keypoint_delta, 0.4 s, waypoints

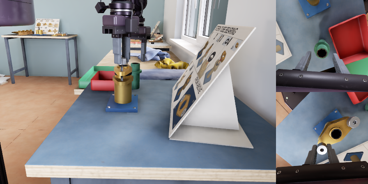R -46 109 644, 0 100 0, 57 0 82, 26. L -8 143 884, 0 100 0, -88 0 48, 58. Base. Camera 273, 1 31 95, 100 -2 0

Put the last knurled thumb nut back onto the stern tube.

R500507500514500522485500479 L500500500 B500500500
